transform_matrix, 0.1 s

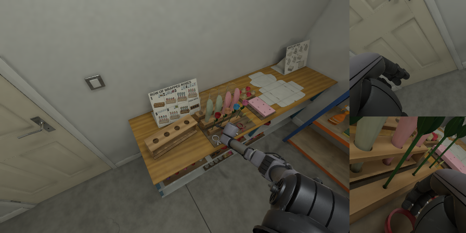R 282 -719 58, 5 -3 -100, 8 -100 3, 46, tips 15 15 124, 23 76 125, 5 76 125, -12 41 58, -27 38 53. L 476 359 253, 0 0 -100, -100 0 0, 96, tips 15 12 123, 26 -105 124, 5 -106 125, -16 -106 122, -40 -102 103. Base. Head -48 52. Camera 210 -56 944, 41 -46 -79, -74 -67 0
right matrix: 0.995 0.084 0.048 0.282 0.086 -0.996 -0.029 -0.719 0.046 0.033 -0.998 0.058; gripper: 0.046; thumb: 0.015 0.015 0.124; index: 0.023 0.076 0.125; middle: 0.005 0.076 0.125; ring: -0.012 0.041 0.058; little: -0.027 0.038 0.053
left matrix: 0.000 -1.000 0.000 0.476 -1.000 0.000 -0.001 0.359 0.001 0.000 -1.000 0.253; gripper: 0.096; thumb: 0.015 0.012 0.123; index: 0.026 -0.105 0.124; middle: 0.005 -0.106 0.125; ring: -0.016 -0.106 0.122; little: -0.040 -0.102 0.103
base: 0.000 0.000 0.000
head: -0.839 0.908

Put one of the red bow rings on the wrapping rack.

right matrix: 0.995 0.093 0.043 0.287 0.094 -0.995 -0.021 -0.690 0.041 0.025 -0.999 0.080; gripper: 0.031; thumb: 0.015 0.023 0.124; index: 0.023 0.071 0.125; middle: 0.005 0.073 0.125; ring: -0.011 0.041 0.058; little: -0.027 0.039 0.053
left matrix: 0.001 -1.000 0.000 0.476 -1.000 -0.001 0.000 0.359 0.000 0.000 -1.000 0.253
